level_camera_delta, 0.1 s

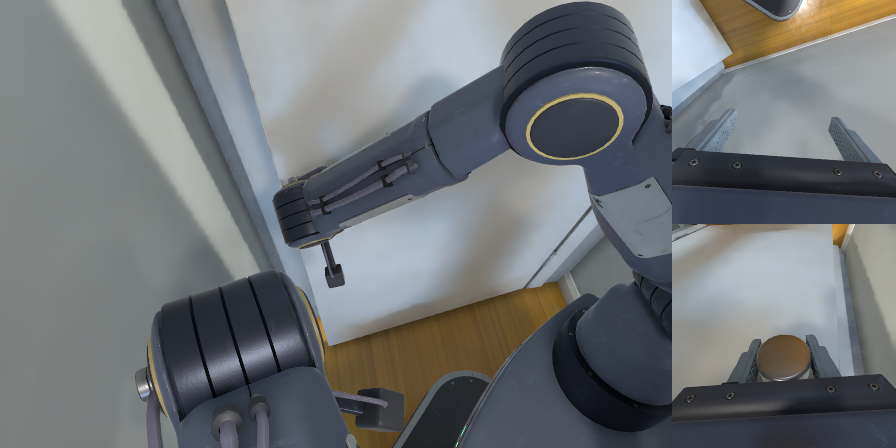R -45 644 384, 10 88 46, -93 24 -27, 51. L -92 437 47, -13 99 -4, -25 -7 -97, 110. Camera 1555, -5 86 51, 100 6 0

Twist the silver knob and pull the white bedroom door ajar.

R518500454498491504490 L499500501499500501500
